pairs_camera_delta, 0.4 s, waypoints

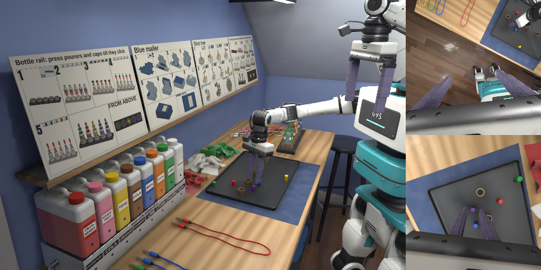R 211 181 1278, -6 95 30, -59 -28 76, 32. L 455 -93 875, 0 94 34, -12 -34 93, 128. Base. Camera 1548, 0 -94 -34

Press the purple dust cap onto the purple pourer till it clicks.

R: position x=-1 y=+11 z=+3 rotation rx=-0.5 ry=-0.2 rz=+0.5 | L: position x=+0 y=+0 z=+0 | base forward=+0 left=+0 turn_left=+0.0
